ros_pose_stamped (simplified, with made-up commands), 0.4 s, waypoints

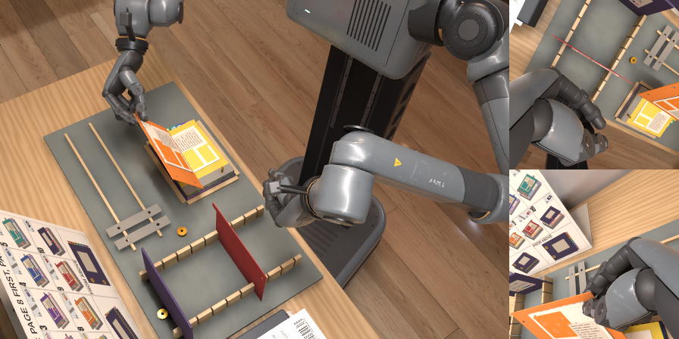R 442 -240 172, 22 90 -39, 77 -41 -49, 0, tips 16 41 123, 24 53 124, 6 52 123, -14 43 56. L 432 85 257, -50 -79 -36, -34 -20 92, 5, tips 17 -36 124, 24 -58 124, 6 -58 124, -14 -58 121. Camera 903 357 1091, -47 -31 -83, -63 77 6
right_pose: {position: {x: 0.4425, y: -0.2404, z: 0.1719}, orientation: {x: -0.773, y: -0.309, z: -0.325, w: 0.449}}
right_gripper: {position: 0.0000}
right_thumb: {thumb_x: 0.0163, thumb_y: 0.0411, thumb_z: 0.1227}
right_index: {index_x: 0.0240, index_y: 0.0529, index_z: 0.1240}
right_middle: {middle_x: 0.0056, middle_y: 0.0524, middle_z: 0.1233}
right_ring: {ring_x: -0.0136, ring_y: 0.0429, ring_z: 0.0560}
left_pose: {position: {x: 0.4317, y: 0.0849, z: 0.2569}, orientation: {x: 0.768, y: -0.297, z: -0.107, w: 0.557}}
left_gripper: {position: 0.0054}
left_thumb: {thumb_x: 0.0167, thumb_y: -0.0358, thumb_z: 0.1236}
left_index: {index_x: 0.0245, index_y: -0.0576, index_z: 0.1243}
left_middle: {middle_x: 0.0056, middle_y: -0.0579, middle_z: 0.1245}
left_ring: {ring_x: -0.0135, ring_y: -0.0579, ring_z: 0.1213}

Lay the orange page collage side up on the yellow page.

right_pose: {position: {x: 0.4102, y: -0.2520, z: 0.1408}, orientation: {x: -0.801, y: -0.170, z: -0.156, w: 0.552}}
right_thumb: {thumb_x: 0.0218, thumb_y: 0.0717, thumb_z: 0.1072}
right_index: {index_x: 0.0230, index_y: 0.0365, index_z: 0.1159}
right_middle: {middle_x: 0.0056, middle_y: 0.0393, middle_z: 0.1161}
right_ring: {ring_x: -0.0134, ring_y: 0.0425, ring_z: 0.0564}
left_pose: {position: {x: 0.4320, y: 0.0849, z: 0.2573}, orientation: {x: 0.768, y: -0.297, z: -0.107, w: 0.556}}
left_thumb: {thumb_x: 0.0173, thumb_y: -0.0364, thumb_z: 0.1232}
left_index: {index_x: 0.0243, index_y: -0.0570, index_z: 0.1245}
left_middle: {middle_x: 0.0056, middle_y: -0.0580, middle_z: 0.1245}
left_ring: {ring_x: -0.0139, ring_y: -0.0578, ring_z: 0.1213}
